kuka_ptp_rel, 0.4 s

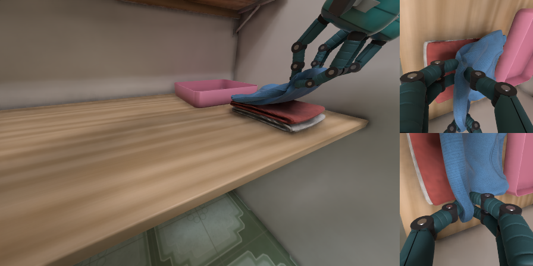R joints 72 84 -37 100 95 -67 1, 584 -301 926, 38 34 -86, 74 45 50, 3, tips 0 -10 147, 12 10 148, -12 11 148. L joints 132 -2 -85 56 -102 94 120, 508 -194 926, 46 22 -86, 69 51 51, 4, tips 0 2 145, 12 -18 146, -12 -19 146. Torso joints 399. Base. Head 2 28. Camera 189 3 953, 88 3 -47, 3 -100 0

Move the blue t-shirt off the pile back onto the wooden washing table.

R: PTP_REL {A1 4.43, A2 -2.14, A3 0.35, A4 -2.65, A5 0.02, A6 -3.74, A7 0.51}
R: GRIP(0.0)
L: PTP_REL {A1 1.81, A2 2.02, A3 0.79, A4 -0.51, A5 0.70, A6 1.15, A7 -2.70}
L: GRIP(0.0)
